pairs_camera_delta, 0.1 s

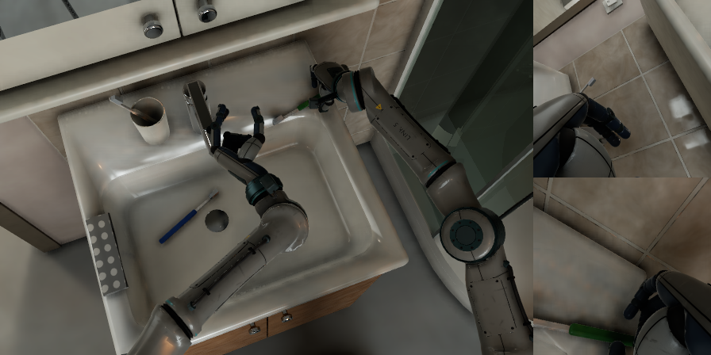R 117 -192 1241, -14 37 92, -23 -91 34, 12, tips 17 26 104, 18 69 105, 6 36 86, -9 31 78, -18 32 70. L -50 -114 948, 13 -95 28, 96 5 -29, 45, tips 15 -18 122, 24 -77 123, 6 -78 123, -9 -32 79, -18 -32 70. Camera 1950, 0 -37 -93

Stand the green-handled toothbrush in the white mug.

R: position x=+0 y=+5 z=+13 rotation rx=+0.1 ry=+0.0 rz=+0.0 grip=-3 thumb thumb_x=+0 thumb_y=+1 thumb_z=-1 index index_x=+0 index_y=+0 index_z=+0 middle middle_x=+0 middle_y=+1 middle_z=+0 ring ring_x=+0 ring_y=+0 ring_z=+0 little little_x=+0 little_y=+0 little_z=+0 | L: position x=+0 y=+0 z=+0 grip=+1 thumb thumb_x=+0 thumb_y=+0 thumb_z=+0 index index_x=+0 index_y=+0 index_z=+0 middle middle_x=+0 middle_y=+0 middle_z=+0 ring ring_x=+0 ring_y=+0 ring_z=-1 little little_x=+0 little_y=-1 little_z=+1
